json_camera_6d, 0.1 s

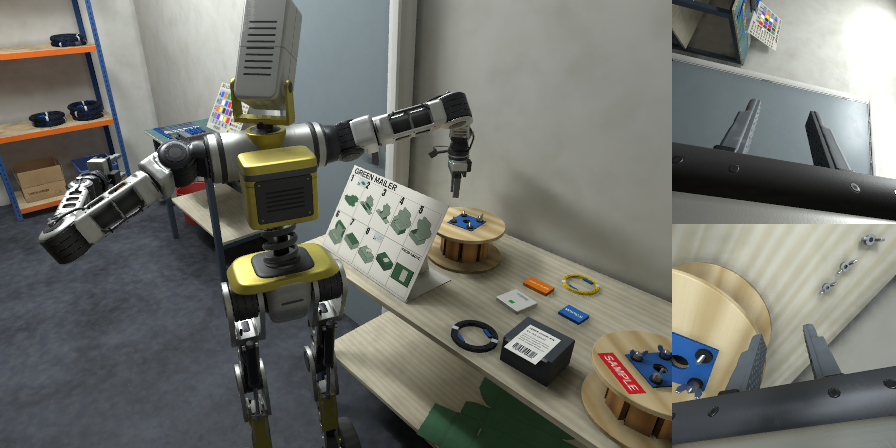R 413 -113 1644, 3 89 45, 9 -45 89, 41. L -673 -180 1466, 7 -45 89, -2 -89 -45, 50. Base. Camera 1620, -2 -89 -46
{"right": {"position": [0.413, -0.113, 1.644], "rotation": [-0.996, -0.016, 0.089, 0.087, -0.449, 0.889], "gripper": 0.041}, "left": {"position": [-0.673, -0.180, 1.466], "rotation": [-0.997, -0.011, 0.072, -0.023, -0.891, -0.454], "gripper": 0.050}, "base": [0.000, 0.000, 0.000]}

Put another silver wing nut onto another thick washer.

{"right": {"position": [0.401, -0.126, 1.679], "rotation": [-0.980, -0.065, 0.190, 0.198, -0.449, 0.871], "gripper": 0.041}, "left": {"position": [-0.673, -0.180, 1.466], "rotation": [-0.997, -0.011, 0.073, -0.023, -0.891, -0.454], "gripper": 0.050}, "base": [0.000, 0.000, 0.000]}
